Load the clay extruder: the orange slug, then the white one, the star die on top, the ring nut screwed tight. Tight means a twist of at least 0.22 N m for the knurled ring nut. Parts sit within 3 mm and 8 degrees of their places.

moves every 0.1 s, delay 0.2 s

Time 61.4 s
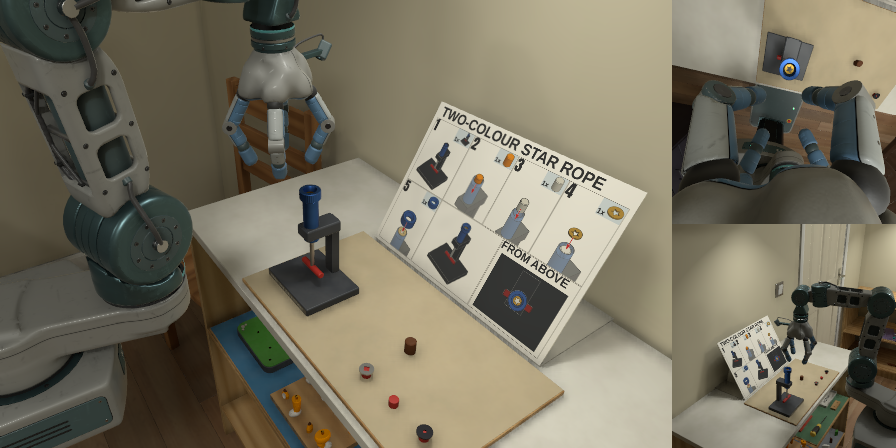C533 R479593436500600500505500400070t500456657i544500657m500545657r455500657e433527380

hold
hold
hold
hold
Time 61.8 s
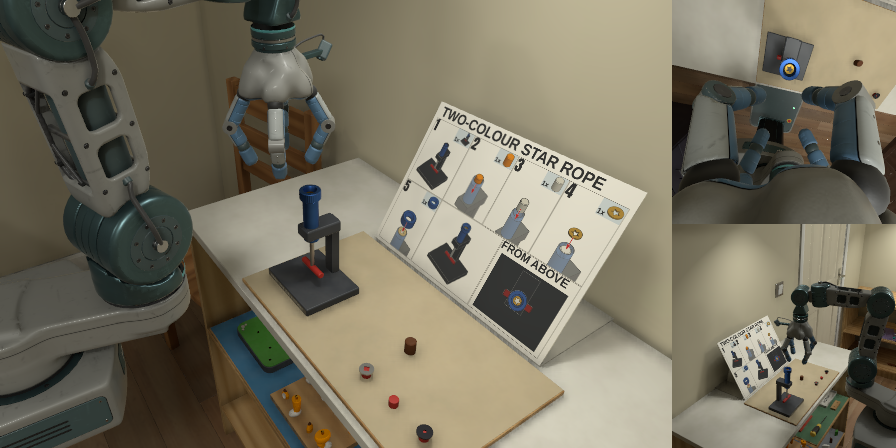C533 R479593436500600500505500400070t500456657i544500657m500545657r455500657e433527380

hold
hold
hold
hold
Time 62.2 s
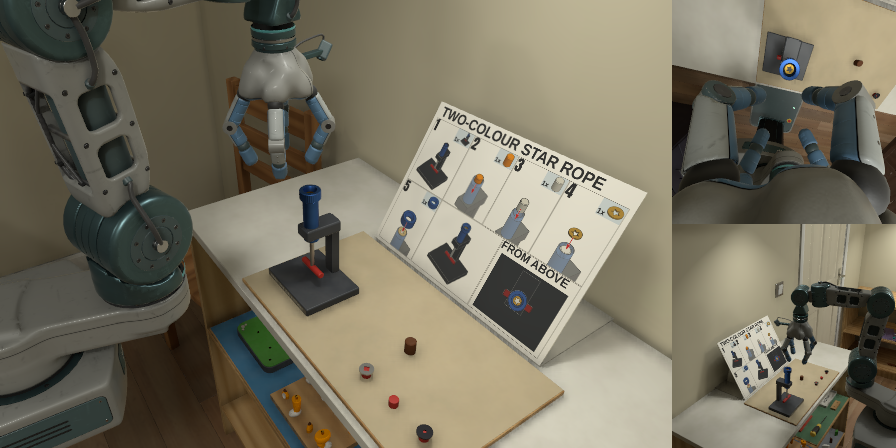C533 R479593436500600500505500400070t500456657i544500657m500545657r455500657e433527380

done
